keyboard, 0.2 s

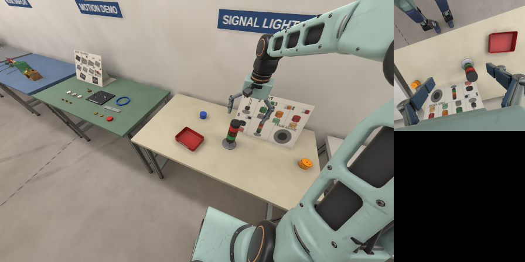R 222 413 441, 0 100 -1, -89 1 45, 138. Base. Camera 762, 0 76 65, 100 0 0

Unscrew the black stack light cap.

> d3 f24 w42 e2
